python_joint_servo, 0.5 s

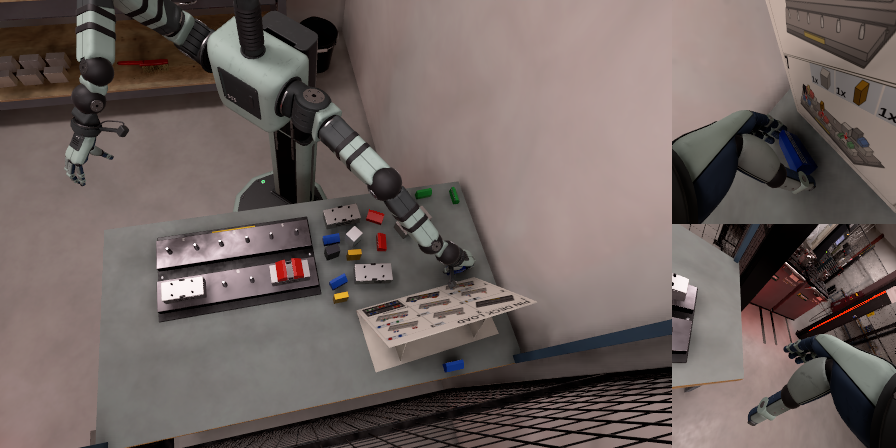R joints 152 19 32 108 38 -9 -9, 539 -158 1178, 0 0 -100, 100 0 0, 81, tips 13 -10 103, 18 89 104, 3 90 105, -11 90 102. L joints 102 75 -28 46 18 -30 54, 67 820 904, 1 0 -100, 76 -65 1, 68, tips 13 1 105, 18 -80 105, 3 -80 106, -11 -81 102. Torso joints 822. Base. Camera 689 636 2129, -38 -17 -91, -56 82 8
right.servo_j([2.655, 0.337, 0.563, 1.893, 0.655, -0.162, -0.157])
right.gripper.move(0.081)
right.move_thumb(0.013, -0.010, 0.103)
right.move_index(0.018, 0.089, 0.104)
right.move_middle(0.003, 0.090, 0.105)
right.move_ring(-0.011, 0.090, 0.102)
left.servo_j([1.783, 1.300, -0.496, 0.795, 0.321, -0.528, 0.951])
left.gripper.move(0.068)
left.move_thumb(0.013, 0.001, 0.105)
left.move_index(0.018, -0.080, 0.105)
left.move_middle(0.003, -0.080, 0.106)
left.move_ring(-0.011, -0.081, 0.102)
torso.move(0.822)
base.move(0.000, 0.000, 0.000)

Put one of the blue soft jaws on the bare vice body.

left.servo_j([1.693, 1.303, -0.427, 0.772, 0.303, -0.533, 0.972])
left.gripper.move(0.037)
left.move_thumb(0.014, -0.030, 0.101)
left.move_index(0.017, -0.060, 0.104)
left.move_middle(0.003, -0.068, 0.104)
left.move_ring(-0.011, -0.069, 0.102)
